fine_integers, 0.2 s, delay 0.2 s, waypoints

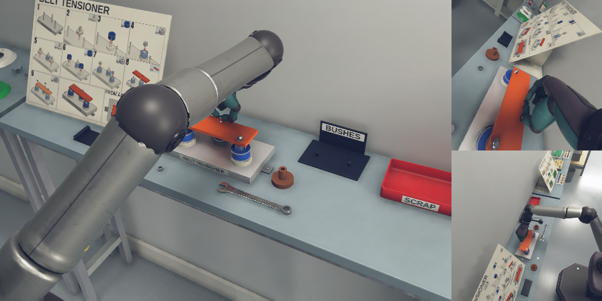R 665 4 960, 0 0 -100, 19 98 0, 2, tips 17 34 106, 18 59 108, 6 44 74, -10 40 66, -21 39 59. Base. Camera -100 -523 1641, 64 43 -64, 52 -85 -6
66521,389,96040,-2963,-31270,4,201,1727,3438,10620,1824,5906,10826,627,4371,7399,-971,4034,6615,-2147,3917,5943,0,0,0

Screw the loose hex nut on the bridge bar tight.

66333,275,95951,-15352,-27426,-11,99,1800,3776,10492,1916,5295,10613,628,4374,7102,-971,4036,6298,-2050,3919,5600,28,1,-1
